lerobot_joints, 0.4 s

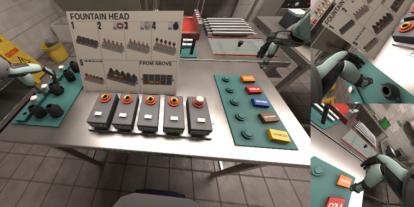R joints 100 78 -75 82 95 -77 70, 678 -370 116, 0 0 -100, 96 -26 0, 59, tips 13 3 105, 18 75 105, 4 75 105. L joints 110 118 -95 116 114 -54 22, 491 418 108, 0 -1 -100, -97 24 -1, 43, tips 13 -12 105, 18 -67 106, 3 -67 105. Torso joints 130. Base. Head 5 37. Camera 226 8 404, 59 7 -81, 9 -100 -3
{"right_j1.pos": 99.7, "right_j2.pos": 78.0, "right_j3.pos": -75.2, "right_j4.pos": 82.4, "right_j5.pos": 95.5, "right_j6.pos": -76.7, "right_j7.pos": 69.6, "right_grip.pos": 73, "right_thumb_x.pos": 12.7, "right_thumb_y.pos": 3.3, "right_thumb_z.pos": 104.8, "right_index_x.pos": 18.1, "right_index_y.pos": 75.1, "right_index_z.pos": 105.5, "right_middle_x.pos": 3.8, "right_middle_y.pos": 75.0, "right_middle_z.pos": 105.3, "left_j1.pos": 109.7, "left_j2.pos": 117.9, "left_j3.pos": -95.0, "left_j4.pos": 116.4, "left_j5.pos": 114.4, "left_j6.pos": -54.1, "left_j7.pos": 21.9, "left_grip.pos": 53, "left_thumb_x.pos": 13.1, "left_thumb_y.pos": -11.6, "left_thumb_z.pos": 104.7, "left_index_x.pos": 18.0, "left_index_y.pos": -67.5, "left_index_z.pos": 105.8, "left_middle_x.pos": 3.5, "left_middle_y.pos": -67.1, "left_middle_z.pos": 105.2, "t1.pos": 129.9, "forward.pos": 0.0, "left.pos": 0.0, "turn_left.pos": 0.0, "pan.pos": 5.2, "tilt.pos": 37.1}

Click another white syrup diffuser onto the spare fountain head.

{"right_j1.pos": 99.7, "right_j2.pos": 78.0, "right_j3.pos": -75.2, "right_j4.pos": 82.3, "right_j5.pos": 95.4, "right_j6.pos": -76.7, "right_j7.pos": 69.6, "right_grip.pos": 74, "right_thumb_x.pos": 12.8, "right_thumb_y.pos": 3.0, "right_thumb_z.pos": 104.7, "right_index_x.pos": 18.0, "right_index_y.pos": 75.3, "right_index_z.pos": 105.5, "right_middle_x.pos": 3.8, "right_middle_y.pos": 74.9, "right_middle_z.pos": 105.3, "left_j1.pos": 106.8, "left_j2.pos": 119.2, "left_j3.pos": -97.8, "left_j4.pos": 100.3, "left_j5.pos": 128.4, "left_j6.pos": -54.0, "left_j7.pos": -0.6, "left_grip.pos": 53, "left_thumb_x.pos": 13.2, "left_thumb_y.pos": -11.5, "left_thumb_z.pos": 104.7, "left_index_x.pos": 18.0, "left_index_y.pos": -67.9, "left_index_z.pos": 105.8, "left_middle_x.pos": 3.5, "left_middle_y.pos": -66.6, "left_middle_z.pos": 105.2, "t1.pos": 130.1, "forward.pos": 0.1, "left.pos": -0.2, "turn_left.pos": 0.0, "pan.pos": 5.1, "tilt.pos": 37.1}
